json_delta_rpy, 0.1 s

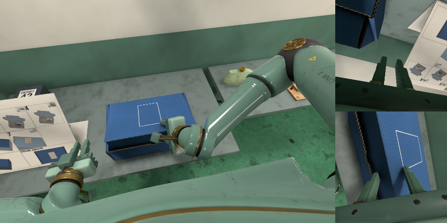R 335 -52 159, 58 31 -75, 79 0 61, 52. L 324 224 188, 90 3 -43, -6 100 -5, 20. Base. Head -12 57. Camera 93 -14 669, 53 -11 -84, -20 -98 0

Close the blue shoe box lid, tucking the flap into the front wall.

{"right": {"grip": 0.46}}
